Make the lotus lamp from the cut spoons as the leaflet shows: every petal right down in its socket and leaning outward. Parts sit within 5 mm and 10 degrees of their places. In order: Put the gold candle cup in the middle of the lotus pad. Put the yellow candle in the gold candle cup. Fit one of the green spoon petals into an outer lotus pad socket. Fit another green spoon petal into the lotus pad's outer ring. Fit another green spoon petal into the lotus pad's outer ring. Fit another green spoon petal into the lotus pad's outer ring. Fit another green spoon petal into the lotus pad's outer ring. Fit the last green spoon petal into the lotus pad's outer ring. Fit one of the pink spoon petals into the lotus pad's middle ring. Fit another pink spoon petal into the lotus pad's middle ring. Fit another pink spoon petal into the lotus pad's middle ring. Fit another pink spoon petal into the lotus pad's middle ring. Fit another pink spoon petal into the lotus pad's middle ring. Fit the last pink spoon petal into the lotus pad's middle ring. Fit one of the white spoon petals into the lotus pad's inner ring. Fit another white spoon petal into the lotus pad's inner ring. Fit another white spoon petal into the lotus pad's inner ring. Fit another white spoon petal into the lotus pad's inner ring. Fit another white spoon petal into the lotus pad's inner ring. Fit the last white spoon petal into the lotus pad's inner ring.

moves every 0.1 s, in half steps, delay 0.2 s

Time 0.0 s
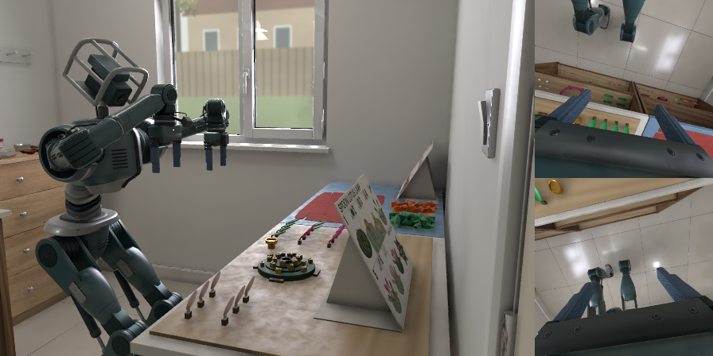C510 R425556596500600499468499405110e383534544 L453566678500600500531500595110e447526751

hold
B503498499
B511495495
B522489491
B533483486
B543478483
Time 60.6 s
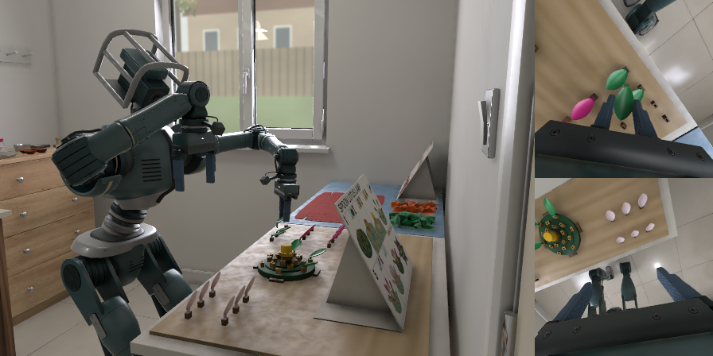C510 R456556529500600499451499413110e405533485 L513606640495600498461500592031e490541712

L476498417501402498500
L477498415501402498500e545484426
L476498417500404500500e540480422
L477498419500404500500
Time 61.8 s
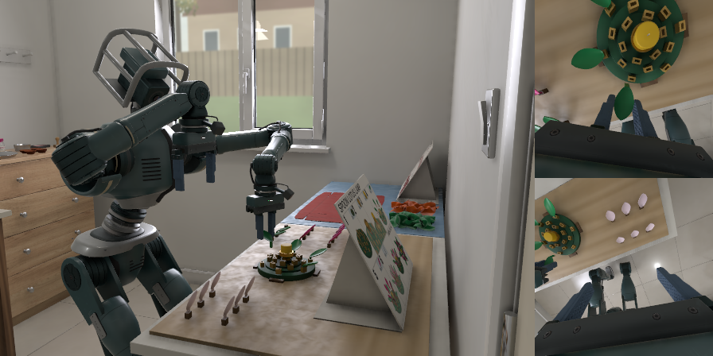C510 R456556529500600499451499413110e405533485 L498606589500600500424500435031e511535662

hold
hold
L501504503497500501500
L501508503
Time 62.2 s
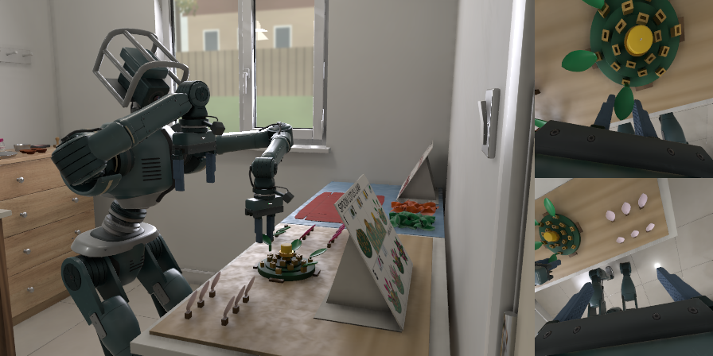C510 R456556529500600499451499413110e405533485 L498608587500600499424499435031e511536659

L501510503497500501500
L499510502
L500512500
L500514500
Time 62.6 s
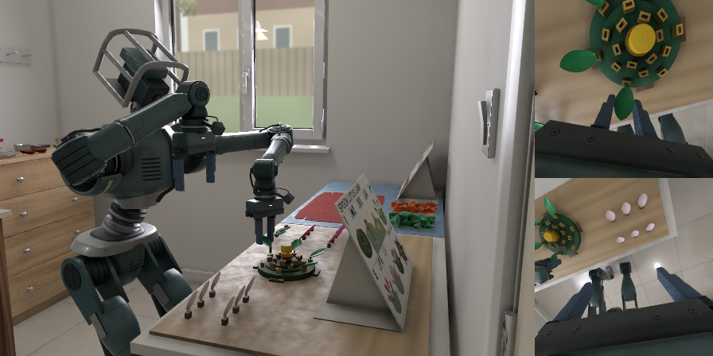C510 R456556529500600499451499413110e405533485 L498609587499600498424498434031e512537660

L500514500
L500512500
L500510500
L500508500
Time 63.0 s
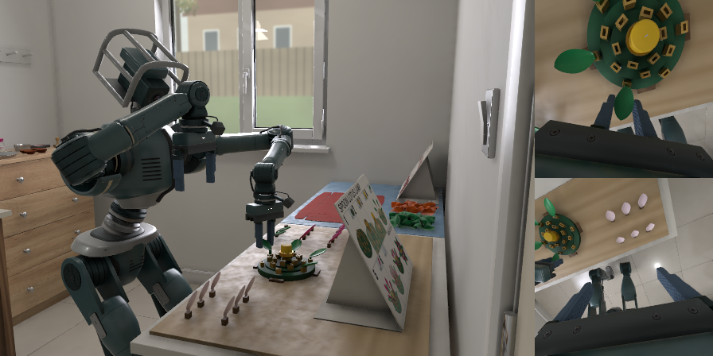C510 R456556529500600499451499413110e405533485 L498612587499600498424498435031e512539660

hold
hold
hold
L500500500500500500515
L500500500500500500512
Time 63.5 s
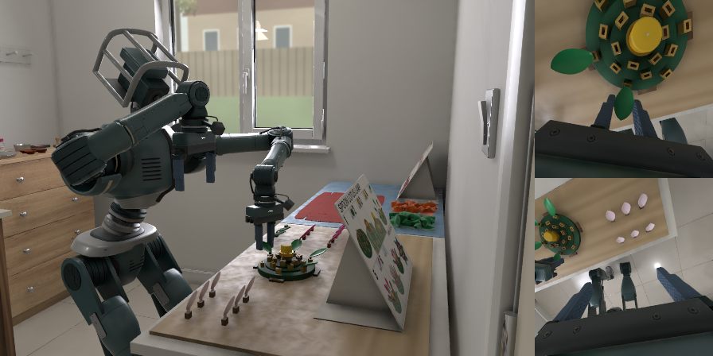C510 R456556529500600499451499413110e405533485 L498613587499600498424498435031e512539660

hold
hold
L500496500
L500486500
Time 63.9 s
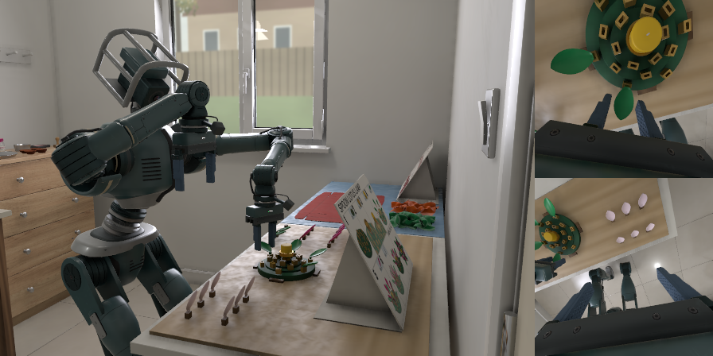C510 R456556529500600499451499413110e405533485 L498613587499600498424498435043e512539660

L502474505500506500500
L503466517500514500500
L510468535500536500500
L518480557499568497500
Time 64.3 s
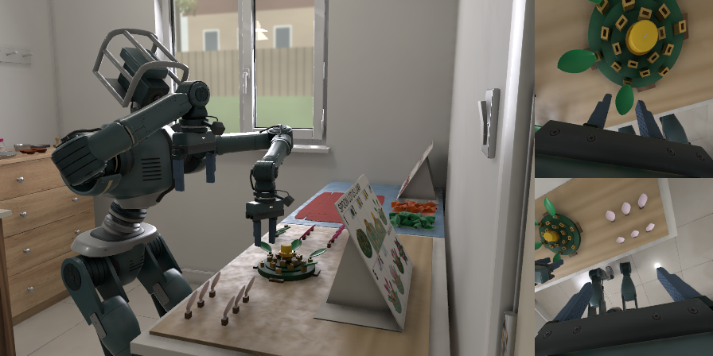C510 R456556529500600500451499413110e405533485 L498610588499600498422498437043e512538661

L521490569499594497500
L520498573498602499500e483500580
L520500573498606499500e479502580
L520502573498608499500e476506572
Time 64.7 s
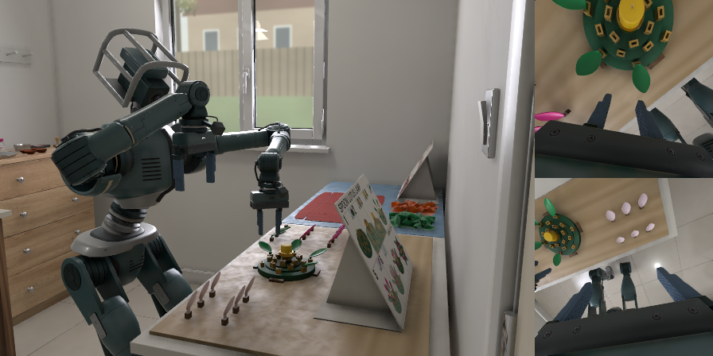C510 R456556529500600500451499413110e405533485 L501606598499600497403498476043e510537673

L520504573498608499500e472506571
L520506573497606501500
L520506573499606502500
L520506573499608502500
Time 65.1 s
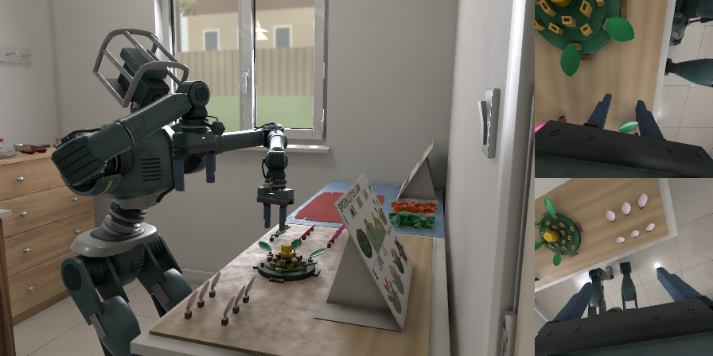C510 R456556529500600500451499413110e405533485 L506606616496600496420499560043e505538690

L520506573499608502500
L521506575499606502500
L521508575499596502500
L521510575502574501500
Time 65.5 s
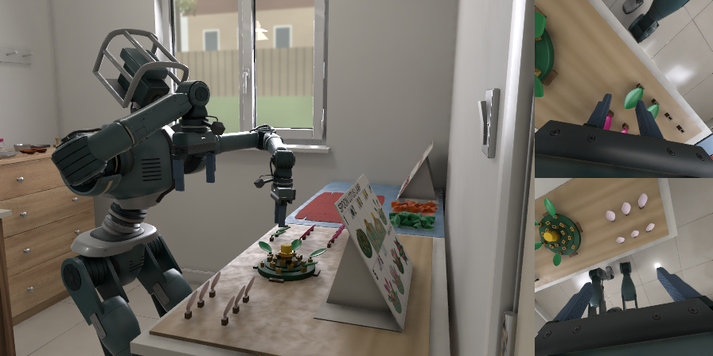C510 R456556529500600500451500413110e405533485 L510607632493600499487500599043e497541703

L518514563502548501500
L512516541502522501500
L506514520
hold
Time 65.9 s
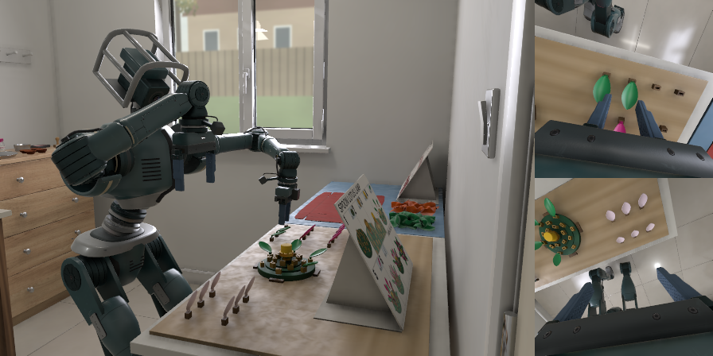C510 R456556529500600500451499413110e405533485 L514610646492600502534501594043e490543712

L500502500500500500500
hold
L500500500
L499510502e498494499
L497528501500498500500
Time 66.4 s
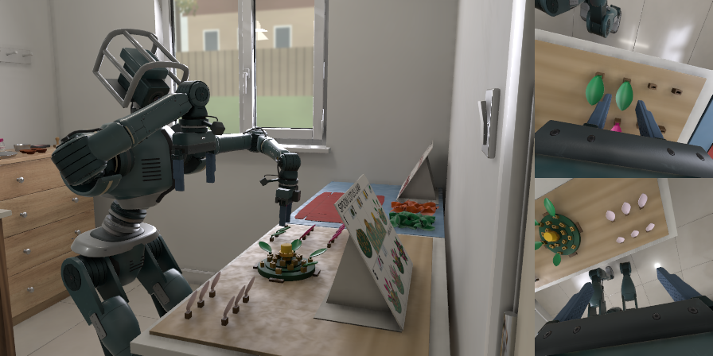C510 R456556529500600499451499413110e405533485 L514611647492600503535500594043e488544713

L497534501
L497526501500498500500
L499514502
hold
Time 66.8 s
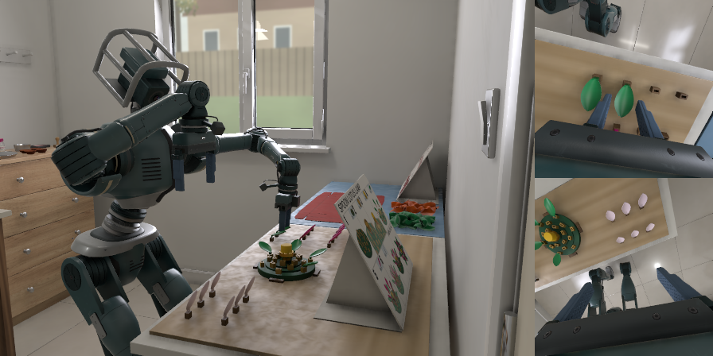C510 R456556529500600499451499413110e405533485 L514616648492600503534500594043e489544713

L500500500
L501500498500500500485
hold
L500500500
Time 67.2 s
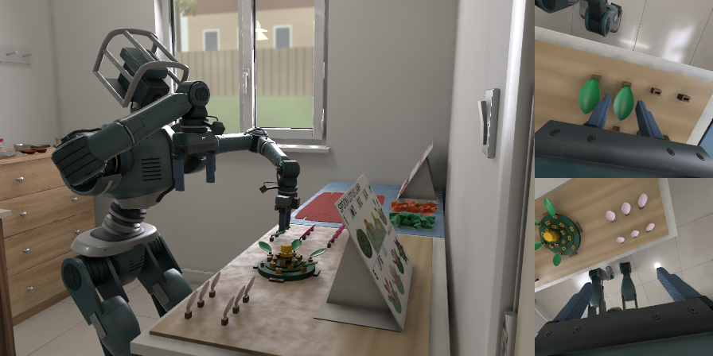C510 R456556529500600499451499413110e405533485 L514618648492600502533500594041e489544713

hold
hold
L500500500500500500495
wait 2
L500494500
L500486500
L500478500
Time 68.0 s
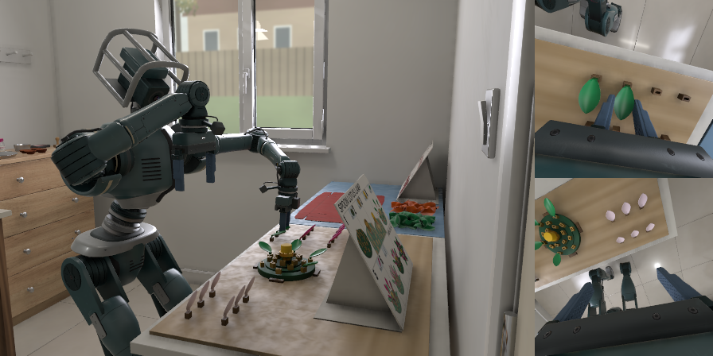C510 R456556529500600499451499413110e405533485 L514618648492600502533500594031e489544713

L501470498500498500500
L499462488500492500500
L494458475500478500500
L487464452501448498500
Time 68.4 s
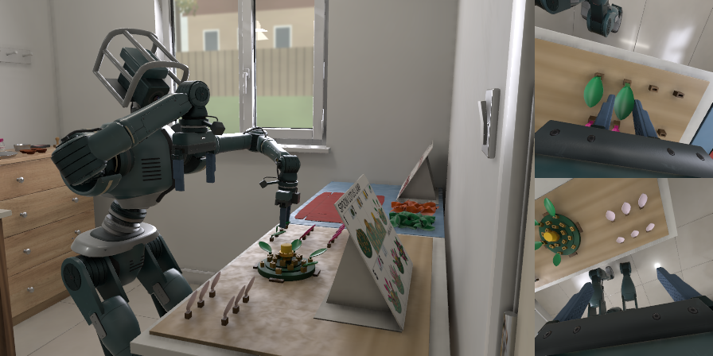C510 R456556529500600499451499413110e405533485 L514612647492600502532500595031e488544713

L481474432499418497500
L478482422499402497500e535484461
Re502506501 L478488422498398499500e539482454
L478490422498396499500e536484450
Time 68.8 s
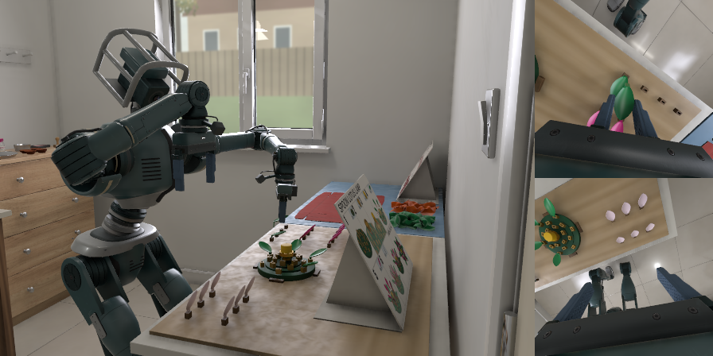C510 R456556529500600499451499413110e405533485 L511605636493600499487500599031e493542709

L480492423499396497500e536486446
L478492422501396498500e537484438
L478494424500396500500e534484430
L479494425500396500500
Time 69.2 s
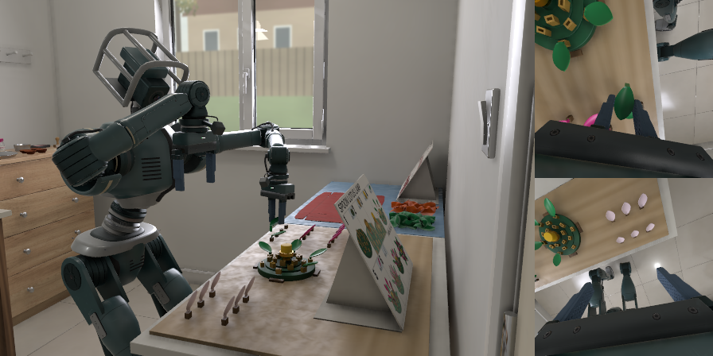C510 R457556529500600499451499413110e406533485 L506603619497600496422500563031e501538697

L479494425500394500500
L478494424502396501500
L478496424502396501500e519484410
L478496424502396501500
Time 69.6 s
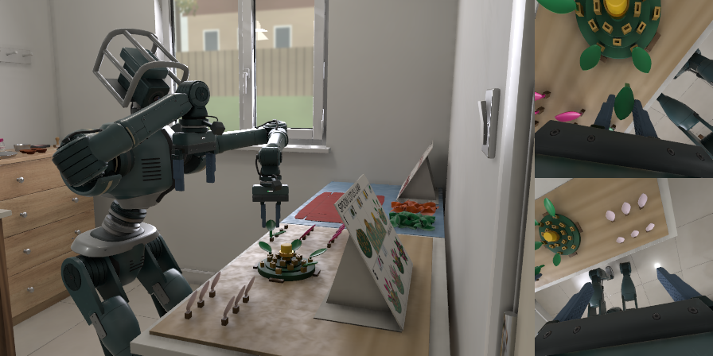C510 R456556529500600499451499413110e406534485 L502602603501600496400500491031e508535681

L478496424500396500500
L475498425500396500500
L475500425501396503500
L478502424501396503500e492492415
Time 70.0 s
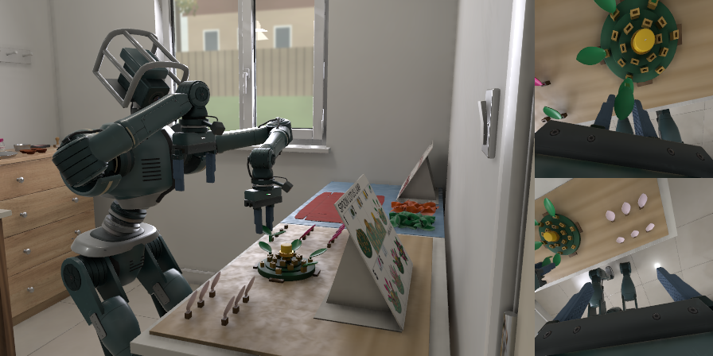C510 R456556529500600499451499413110e406534485 L497601587502600499435501424031e511532662

L477506426499400502500e487492417
L478514433499424502500
L482524443499452502500
L490528465500476500500
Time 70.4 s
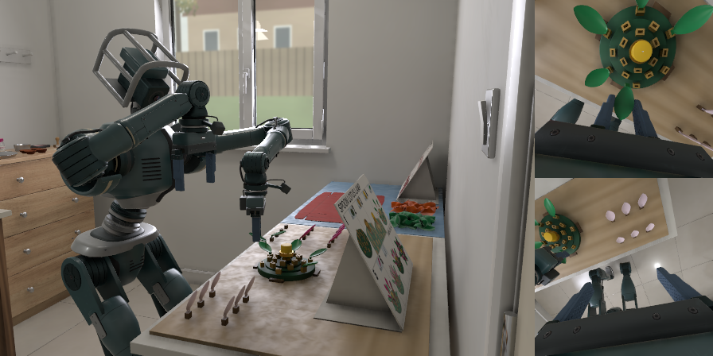C510 R456556529500600499451499413110e406534485 L492602571501600501503501400031e509531643

L495526487
L499516497
hold
hold
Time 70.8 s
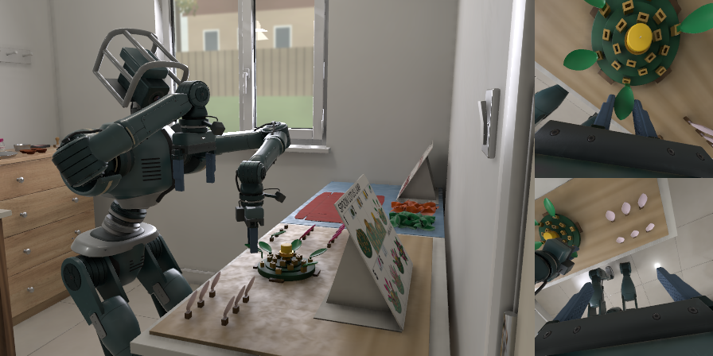C510 R456556529500600499451499413110e406534485 L490607564500600502519502402031e507534634

hold
L501502503496498498500
L500506504
L501510503499498497500
L500512500
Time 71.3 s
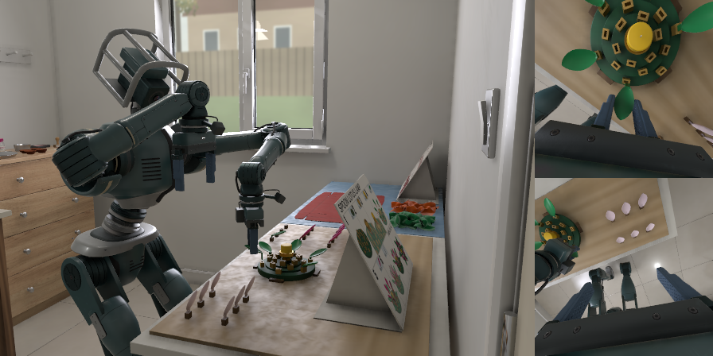C510 R456556529500600499451499413110e406534485 L490608564501600500519500402031e508535634

L500512500
L500512500
L500514500
L500514500
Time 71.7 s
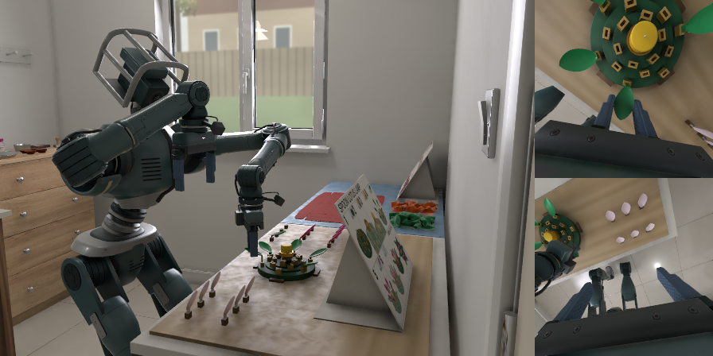C510 R456556529500600499451499413110e406534485 L490610565502600500520500402031e508536634

L500510500
L500508500
hold
hold
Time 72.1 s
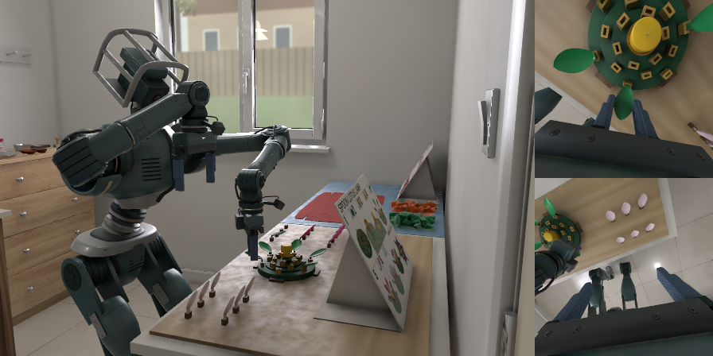C510 R456556529500600499451499413110e406534485 L490613565502600500520500402031e508537634

hold
L500500500500500500514
L500500500500500500512
hold
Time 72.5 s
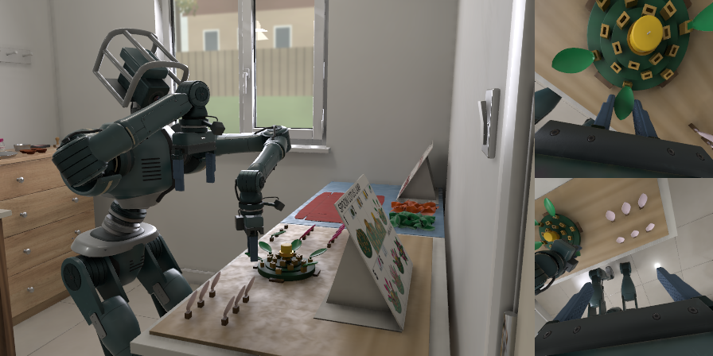C510 R456556529500600499451499413110e406534485 L490613565502600500520500402031e508537634

hold
L500496500
L500486500
L503476508500504500500
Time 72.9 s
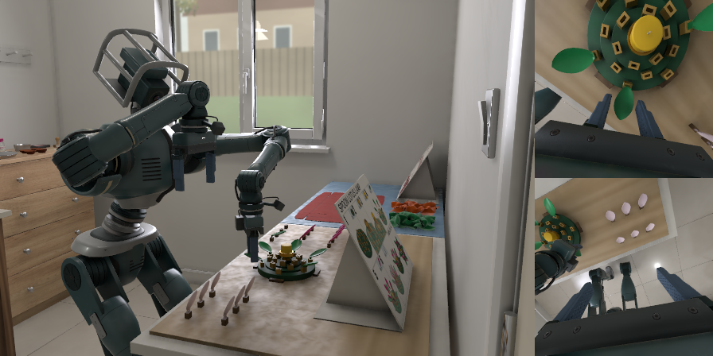C510 R456556529500600499451499413110e406534485 L490613565502600500520500402043e508537634

L506470520500514500500
L510474535500536500500
L516482551499568497500
L518492561499590497500
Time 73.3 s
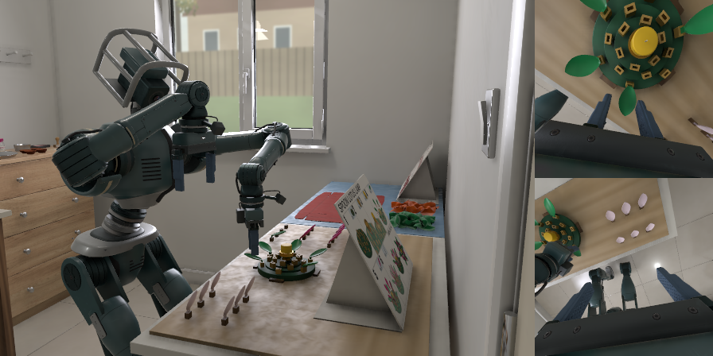C510 R456556529500600500451499413110e406534485 L491608568502600500512499401043e508535637

L518496563501600498500
L518496561501602498500
L519496559501602498500e503496572
L517498560501604498500e499496570
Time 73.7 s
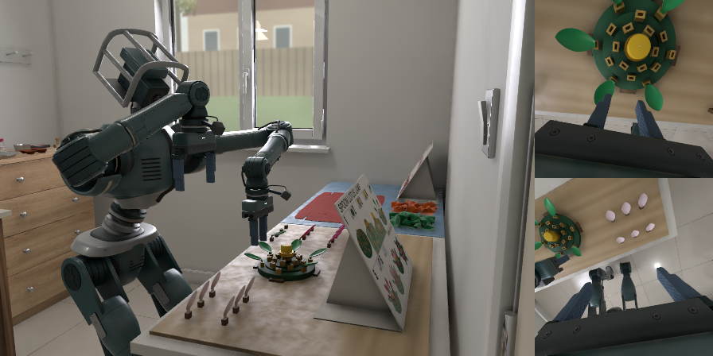C510 R457556529500600500451499413110e406534485 L494606581502600498448499415043e511534650

L515500559499604497500e495502568
L517500560498602499500
L518500561500602500500
L517500560500604500500
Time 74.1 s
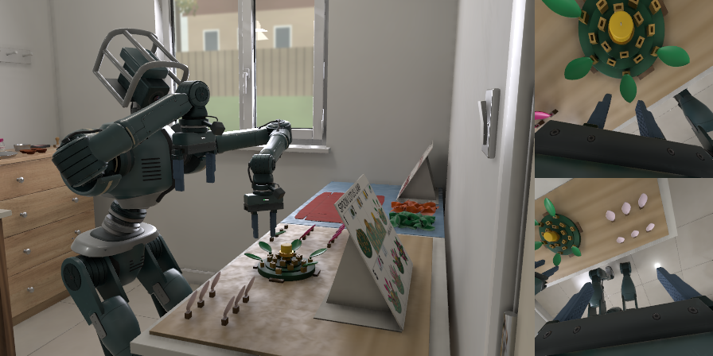C510 R456556529500600500451500413110e406534485 L498606593501600495403500475043e511534666

L515500559500604500500
L516500562500602500500e481504562
L516500562500604500500e479500556
L516500562500604500500
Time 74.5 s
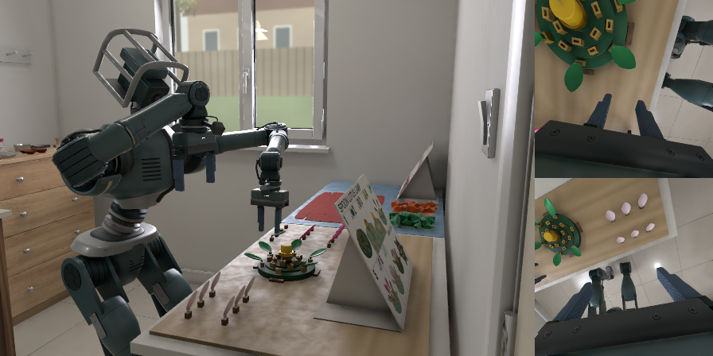C510 R456556529500600500451499413110e406534485 L501606606497600495413500549043e508537681

L516502562499604502500
L518504563499604502500
L519506566502604501500
L519510566502592501500e474502543
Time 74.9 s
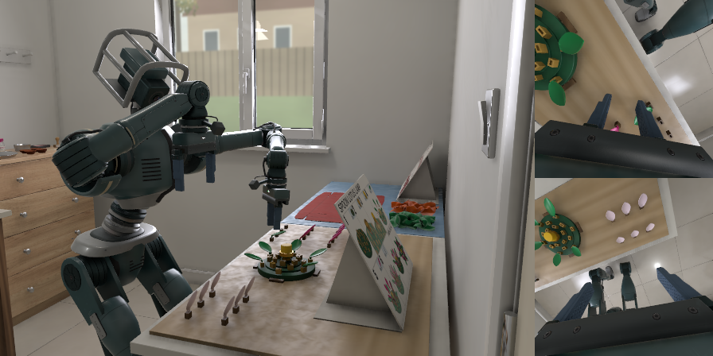C510 R456556529500600500451499413110e406534485 L505606620493600497471500596043e503538693

L517516565502570501500e472506542
L514520550502542501500
L507524527502520501500
L503520508
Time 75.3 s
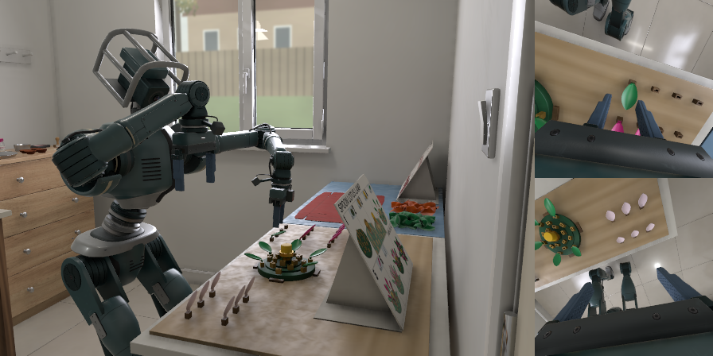C510 R456556529500600500451499413110e406534485 L508609634492600502530500595043e497540703

L502510501
L500502500
hold
hold
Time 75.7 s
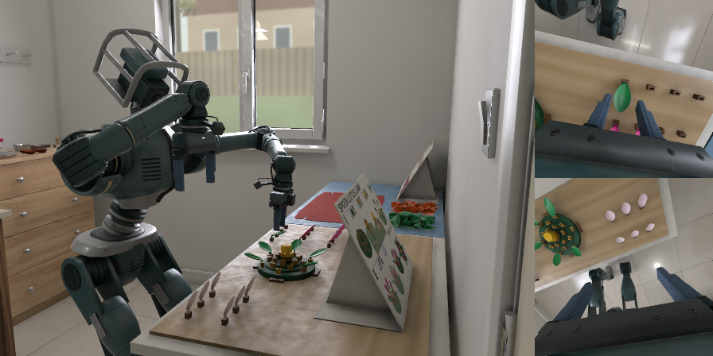C510 R456556529500600499451499413110e406534485 L509612636492600503535500594043e496541705

L502516496500498500500
L501532494498496499500
L500530496
L500518500
hold
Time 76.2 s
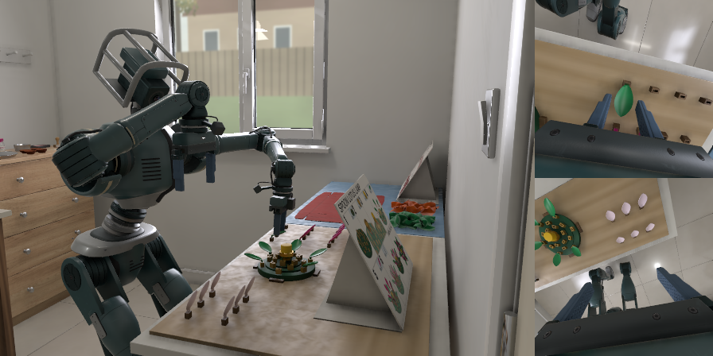C510 R457556529500600499451499413110e406534485 L509616635492600502533500594043e496542704

L500502500
L500500500500500500484
hold
hold
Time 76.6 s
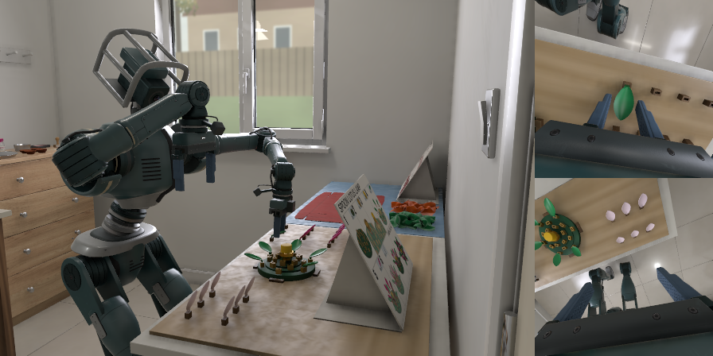C510 R456556529500600499451499413110e406534485 L509618635492600502533500594043e497543704

hold
hold
L500500500500500500495
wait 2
L500494500
L503488499
L503478499
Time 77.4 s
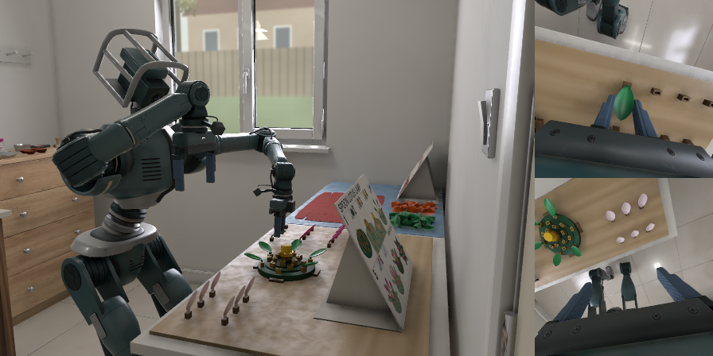C510 R456556529500600499451499413110e406534485 L509618635492600502533500594031e497543704

L503470497500498500500
L501458492500488500500
L499450482500474500500
L498454462501444498500e515478476
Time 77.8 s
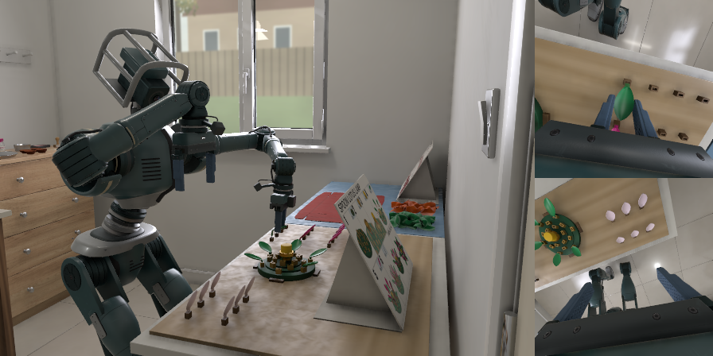C510 R456556529500600499451499413110e406534485 L510612635492600502532500595031e496542704

L497464444501418498500e525476461
L497474435498404499500e525482459
L498478433498400499500e525484454
L498482433498400499500e525484450
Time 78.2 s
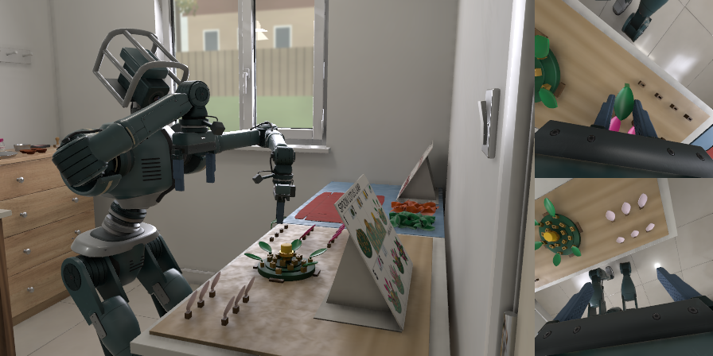C510 R456556529500600499451499413110e406534485 L509603626493600499486500599031e499538700

L498484433501400498500e525484445
L498486433501400498500e523480440
L498486433501400498500
L499486434500400500500
